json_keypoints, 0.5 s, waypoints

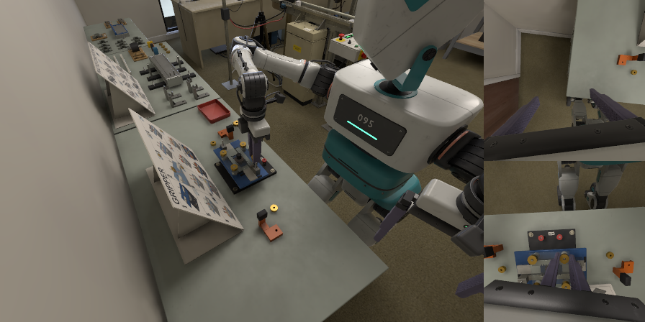R 390 -185 98, 0 0 -100, 22 97 0, 23. L 346 293 207, 0 0 -100, 23 -97 0, 128. Base. Camera 684 266 651, -32 -60 -73, -85 52 -5
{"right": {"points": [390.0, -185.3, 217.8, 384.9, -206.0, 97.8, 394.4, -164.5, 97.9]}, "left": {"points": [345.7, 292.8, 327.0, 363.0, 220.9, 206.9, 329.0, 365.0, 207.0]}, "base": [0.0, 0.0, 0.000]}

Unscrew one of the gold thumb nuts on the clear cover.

{"right": {"points": [389.7, -185.6, 217.8, 407.3, -208.1, 97.7, 372.0, -162.5, 97.9]}, "left": {"points": [345.6, 292.9, 327.1, 362.8, 221.0, 207.1, 328.9, 365.1, 207.1]}, "base": [-0.1, 0.0, 0.000]}
